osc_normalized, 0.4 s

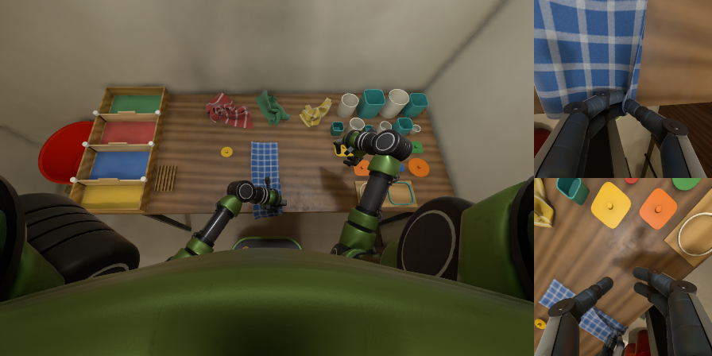R 458 -289 183, 14 0 -99, -71 -70 -10, 26, tips 0 -22 146, 12 21 147, -12 21 147. L 303 -37 27, 0 -25 -97, 0 -97 25, 0, tips 0 9 144, 12 -7 145, -12 -7 145. Base. Head 0 69. Camera 88 0 905, 36 0 -93, 0 -100 0

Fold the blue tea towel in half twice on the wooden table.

[0.000, 0.000, 0.000, 0.000, 0.000, 0.000, 0.59, 0.000, 0.000, 0.000, 0.000, 0.000, 0.000, 0.000, 0.000, 0.000, -0.013, -0.055, 0.017, 0.176, -0.011, -0.001, 1.00, 0.000, 0.000, 0.000, 0.000, 0.000, 0.000, 0.000, 0.000, 0.000, 0.000, 0.000, 0.000, 0.000, 0.000]
